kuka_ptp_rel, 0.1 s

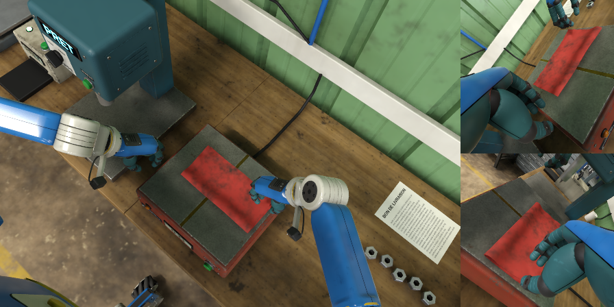R joints 57 42 -62 81 95 -60 -51, 569 -65 60, 0 -6 -100, 0 100 -6, 28, tips 15 26 124, 21 68 125, 4 68 125. L joints 24 78 -45 137 40 -57 50, 437 208 106, 0 1 -100, -93 37 0, 24, tips 15 -27 124, 21 -66 126, 4 -67 125. Torso joints 801. Base. Camera 233 -164 937, 39 26 -89, 65 -76 6

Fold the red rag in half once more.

R: PTP_REL {A1 -0.27, A2 0.09, A3 0.00, A4 0.07, A5 -0.07, A6 0.17, A7 -0.19}
R: GRIP(27.5)
L: PTP_REL {A1 0.04, A2 -0.08, A3 0.00, A4 0.19, A5 -0.13, A6 -0.26, A7 0.14}
L: GRIP(24.2)
SET_base({forward -0.2, left 0.4, turn_left 0.01})
